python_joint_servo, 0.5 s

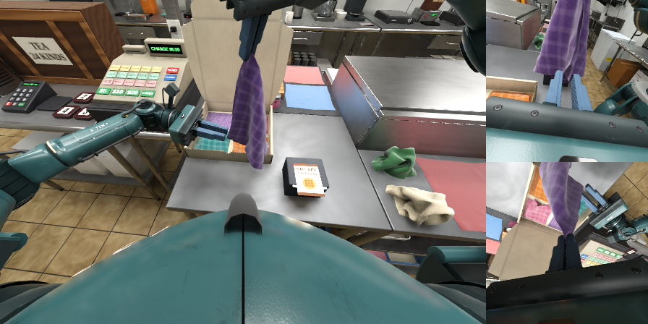R joints 108 20 -68 98 -87 100 -139, 441 -8 392, 35 20 -92, -61 79 -6, 2. L joints 59 47 -69 93 -29 61 -88, 435 57 200, -22 -97 -14, -98 22 -1, 16. Torso joints 437. Base. Head 0 52. Camera 104 0 498, 62 0 -79, 0 -100 0
right.servo_j([1.885, 0.350, -1.185, 1.704, -1.521, 1.743, -2.422])
right.gripper.move(0.002)
left.servo_j([1.027, 0.828, -1.198, 1.625, -0.504, 1.060, -1.529])
left.gripper.move(0.016)
torso.move(0.437)
base.move(0.000, 0.000, 0.000)
head.move(0.001, 0.908)

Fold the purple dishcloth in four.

right.servo_j([1.885, 0.350, -1.185, 1.703, -1.521, 1.743, -2.423])
right.gripper.move(0.000)
left.servo_j([1.017, 0.827, -1.203, 1.655, -0.514, 1.029, -1.525])
head.move(-0.002, 0.906)
